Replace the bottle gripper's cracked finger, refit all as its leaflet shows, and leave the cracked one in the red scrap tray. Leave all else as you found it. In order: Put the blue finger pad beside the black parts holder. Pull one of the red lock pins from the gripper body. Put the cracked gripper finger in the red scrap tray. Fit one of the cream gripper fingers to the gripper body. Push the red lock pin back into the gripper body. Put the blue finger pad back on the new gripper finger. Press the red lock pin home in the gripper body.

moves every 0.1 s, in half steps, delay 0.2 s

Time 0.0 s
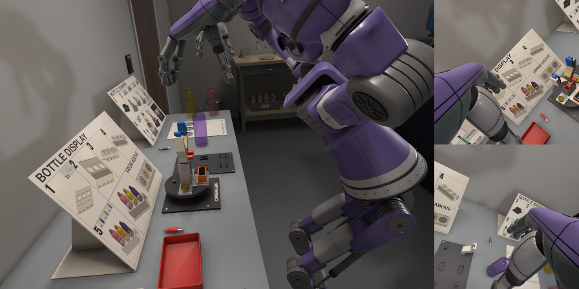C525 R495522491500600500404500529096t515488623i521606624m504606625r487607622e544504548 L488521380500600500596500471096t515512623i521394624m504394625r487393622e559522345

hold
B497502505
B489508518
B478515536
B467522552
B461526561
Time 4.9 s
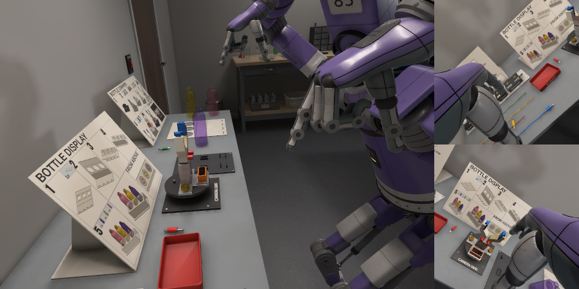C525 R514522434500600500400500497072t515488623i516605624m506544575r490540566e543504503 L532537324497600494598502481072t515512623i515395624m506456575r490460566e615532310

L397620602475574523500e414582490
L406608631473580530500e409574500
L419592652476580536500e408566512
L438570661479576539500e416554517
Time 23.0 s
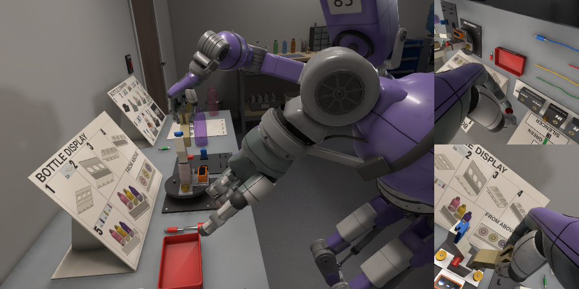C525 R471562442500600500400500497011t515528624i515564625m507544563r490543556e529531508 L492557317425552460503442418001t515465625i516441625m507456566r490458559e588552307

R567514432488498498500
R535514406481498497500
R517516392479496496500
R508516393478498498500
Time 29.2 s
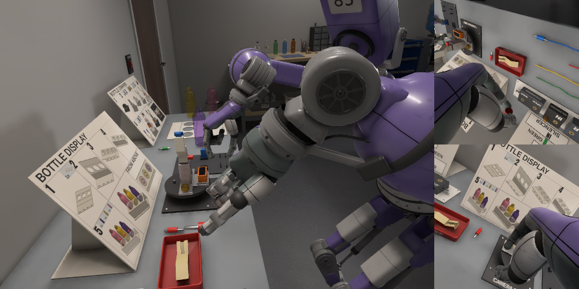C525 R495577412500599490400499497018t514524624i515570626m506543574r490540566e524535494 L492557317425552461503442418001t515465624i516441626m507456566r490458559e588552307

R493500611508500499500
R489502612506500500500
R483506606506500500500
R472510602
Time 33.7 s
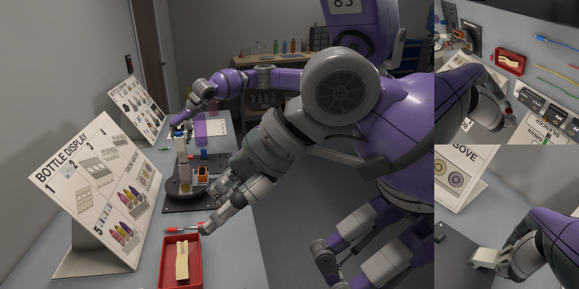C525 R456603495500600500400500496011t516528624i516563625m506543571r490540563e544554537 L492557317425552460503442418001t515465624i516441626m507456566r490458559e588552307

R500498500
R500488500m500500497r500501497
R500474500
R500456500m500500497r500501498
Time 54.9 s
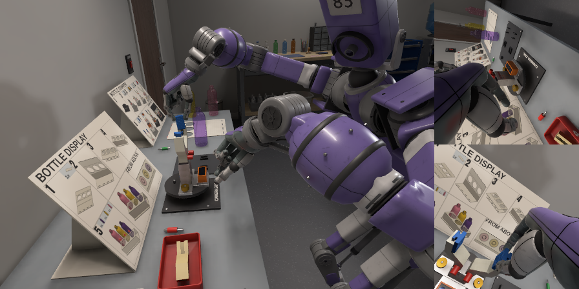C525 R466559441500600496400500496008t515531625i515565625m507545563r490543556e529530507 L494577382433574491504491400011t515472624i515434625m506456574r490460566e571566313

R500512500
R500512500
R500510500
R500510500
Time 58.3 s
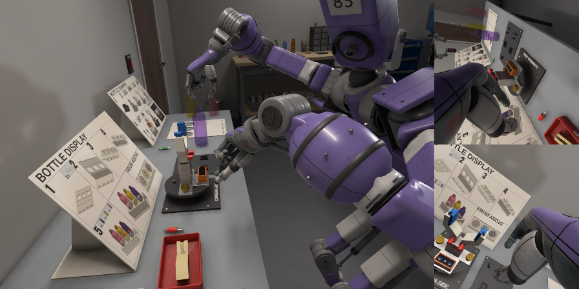C525 R484548454499600499400499497022t515521625i515573625m506543574r490540566e538526521 L494577382433574491503491400011t515472624i515434625m506456574r490460566e571566313

hold
L497502514
L493506531t500496500i500504500
L488510555
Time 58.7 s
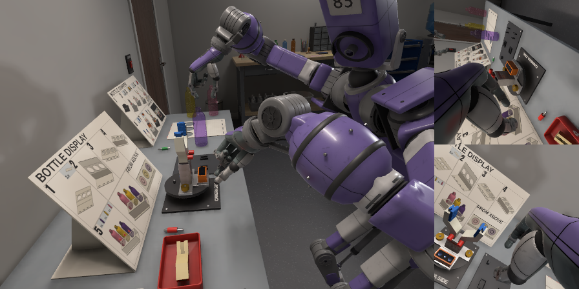C525 R485548455500600500400500497022t515521624i515573625m506543574r490540566e538525521 L494577382433574491504491400011t515472624i515434625m506456574r490460566e571566313

L485512575i500504500
L481514587t500497500i500505500
L481516592t500497500
L482516594t500497500i501505500
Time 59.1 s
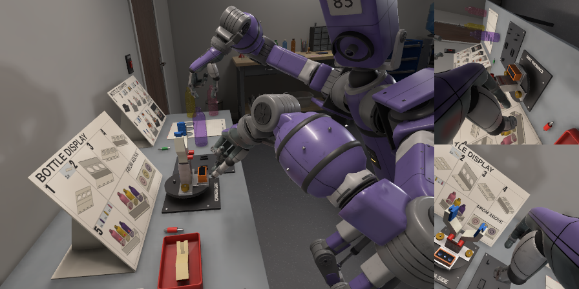C525 R485548455500600500400500497022t515521624i515573625m506543574r490540566e538525521 L492579393433574491503491400006t515468624i515438625m506456574r490460566e561569319

L481516596t500497500i501505500
L480516594t500497500i501505500
L480516594t500497500i501505500
L475516581t500496501i500505500
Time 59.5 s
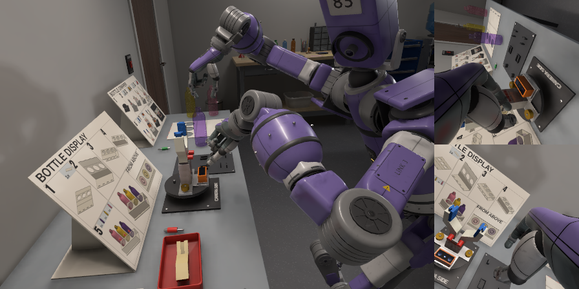C525 R485548455500600500400500497022t515521624i515573625m506543574r490540566e538525521 L488583413433574491504491400000t515465624i516443626m506456574r490460566e545574333

L469512567t500496500
L469508541t500496500
L473504519t500496499i501504499
L485502506t500492497i501508497m500500498r500500499
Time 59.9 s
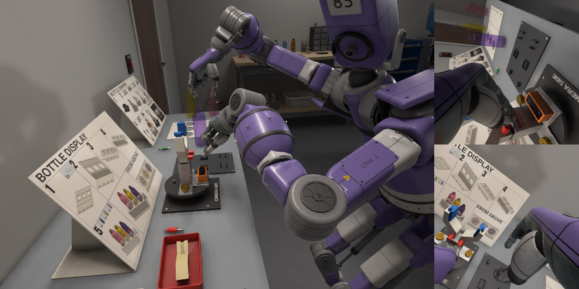C525 R485548455500600500400500497022t515521624i515573625m506543574r490540566e538525521 L482586431433574491504491401000t515461625i516448626m506456574r490460566e535576348

L496500502t500493498m500500497r500500497
Lt500495498i501505498m500500497
L500500500m500500497r500500497
Lt501496499m500500497r500499498
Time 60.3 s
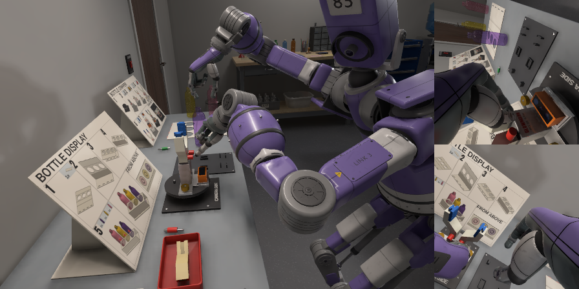C525 R485548455500600500400500497022t515521625i515573625m506543574r490540566e538525521 L478586434433574491504491400000t515460624i517449625m506456572r490460565e533576351

L496500500r500499498
L493500499
L491500499t500496498
L494500500i501504499
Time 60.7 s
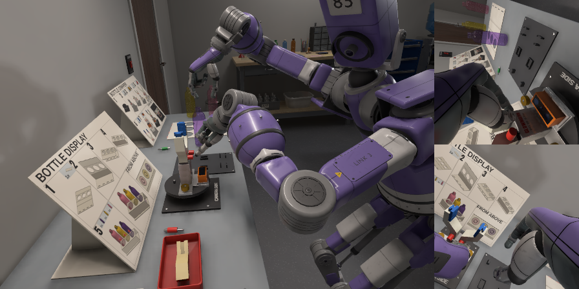C525 R485548455500600500400500497022t515521624i515573625m506543574r490540566e538525521 L478586434433574491504491400000t515460624i517449625m506456569r490459561e533576351

L494498500e497492499
L491500499
L493500499
L500500500t500496499
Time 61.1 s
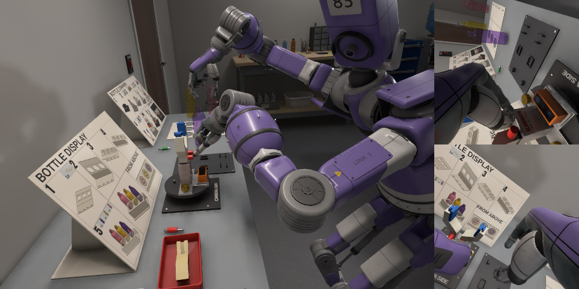C525 R485548455500600500400500497022t515521624i515573625m506543574r490540566e538526521 L477586434433574491503491400000t515460624i517449625m506456569r490459561e533575352

hold
Li500503499
hold
hold
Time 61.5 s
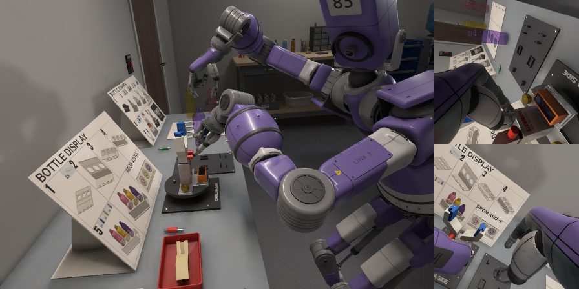C525 R485548455500600500400500497022t515521625i515573625m506543574r490540566e538526521 L477586434433574491503491400000t515461624i518450625m506456569r490459561e533575351

hold
L513500499i500503499
L526498496t500500499i500499500m500500501r500500501
L539494480t500508500i499490501m500500503r500501503
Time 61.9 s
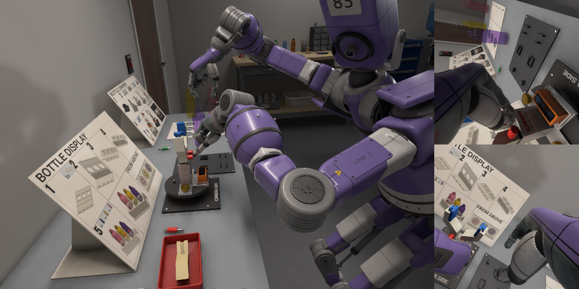C525 R485548455500600500400500497022t515521625i515573625m506543574r490540566e538526521 L477586434433574491504491400000t515461624i517449625m506456569r490459561e533575351

L547488462t500513500i498484501m500500505r500501505
L542484438t500512500i498485500m500500505
L530484421m500500502
L525482412m500500501
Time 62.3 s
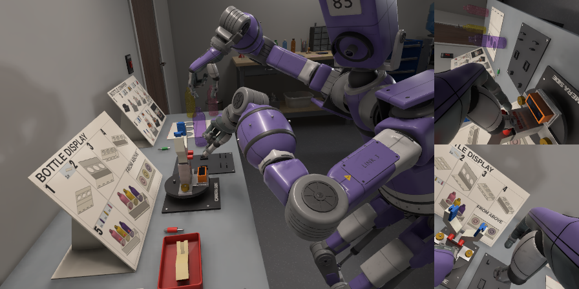C525 R485548455500600500400500497022t515521625i515573625m506543574r490540566e538526521 L486584428433574491503491400007t515469624i516438626m506456572r490460565e536575346

L522480411
L521482418t500500501
L519484430
L514488449
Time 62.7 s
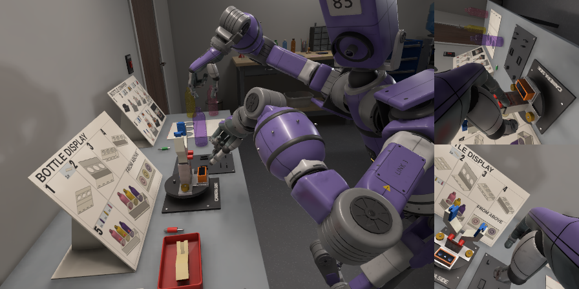C525 R485548455500600500400500497022t515521624i515573625m506543574r490540566e538526521 L491580409433574491504491400014t515474624i515433626m507456574r490460566e547573331

L507494469t500499500
L502498484
hold
hold
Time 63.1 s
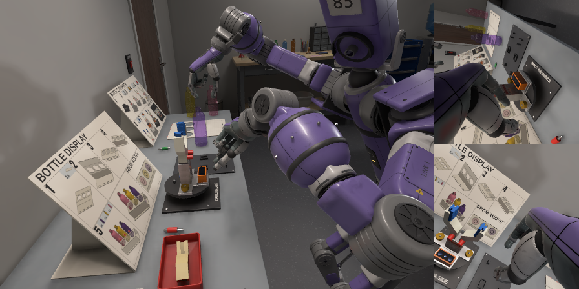C525 R485548455500600500400500497022t515521624i515573625m506543574r490540566e538526521 L494578399433574491503491400014t515474625i515433626m507456574r490460566e556571322

hold
hold
hold
hold
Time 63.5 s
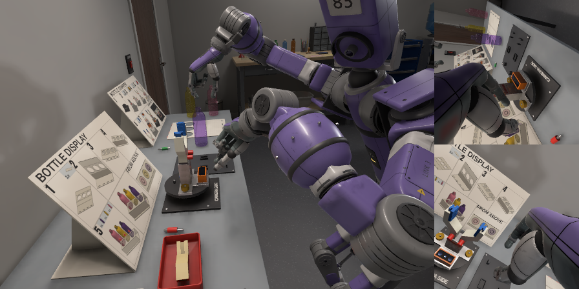C525 R485548455500600500400500497022t515521624i515573625m506543574r490540566e538526521 L494578399433574491503491400014t515473625i515433626m507456574r490460566e556571322

hold
hold
hold
hold
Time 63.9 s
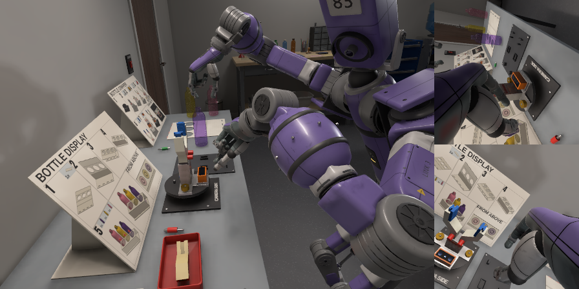C525 R485548455500600500400500497022t515521624i515573625m506543574r490540566e538526521 L494578399433574491504491400014t515473624i515433626m507456574r490460566e556571322

done
